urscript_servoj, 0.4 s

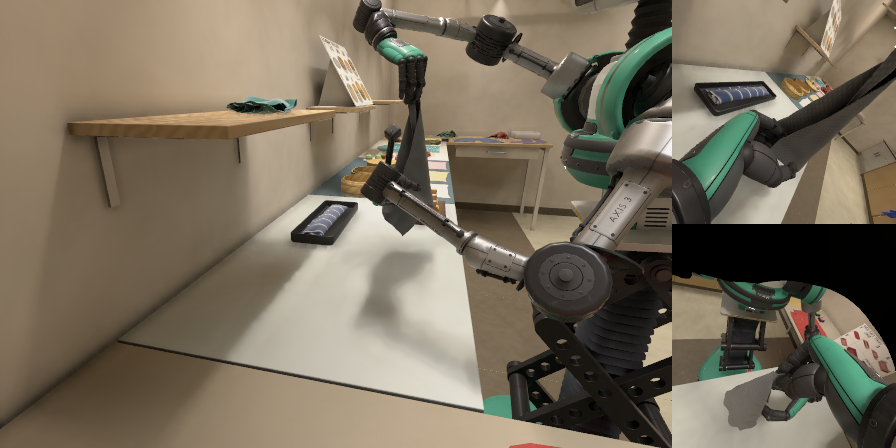R joints 125 9 -114 51 163 -115 -97, 443 -39 402, -15 -11 -98, -84 53 7, 0, tips 13 41 124, 20 49 125, 5 49 126, -12 47 122, -28 49 109. L joints 28 29 -25 101 97 -66 25, 436 2 200, -53 -80 -29, -85 52 10, 31, tips 15 -24 124, 21 -70 125, 4 -70 125, -13 -71 121, -27 -73 109. Torso joints 281. Base. Camera 288 868 406, 34 -88 -33, -93 -36 0
servoj([2.1793, 0.1515, -1.9855, 0.8853, 2.8403, -2.0102, -1.6846]) # right
rq_move(255) # right
set_thumb([0.013, 0.041, 0.124]) # right
set_index([0.020, 0.049, 0.125]) # right
set_middle([0.005, 0.049, 0.126]) # right
set_ring([-0.012, 0.047, 0.122]) # right
set_little([-0.028, 0.049, 0.109]) # right
servoj([0.4897, 0.5054, -0.4283, 1.7619, 1.6989, -1.1545, 0.4310]) # left
rq_move(172) # left
set_thumb([0.015, -0.024, 0.124]) # left
set_index([0.021, -0.070, 0.125]) # left
set_middle([0.004, -0.070, 0.125]) # left
set_ring([-0.013, -0.071, 0.121]) # left
set_little([-0.027, -0.073, 0.109]) # left
set_torso([0.281])
set_base([0.000, 0.000, 0.0000])

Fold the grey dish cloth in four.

rq_move(253) # right
set_thumb([0.017, 0.062, 0.116]) # right
set_index([0.019, 0.037, 0.120]) # right
set_middle([0.005, 0.042, 0.122]) # right
rq_move(204) # left
set_thumb([0.015, -0.029, 0.124]) # left
set_index([0.021, -0.062, 0.125]) # left
set_middle([0.004, -0.062, 0.125]) # left
set_ring([-0.013, -0.064, 0.121]) # left
set_little([-0.027, -0.065, 0.109]) # left
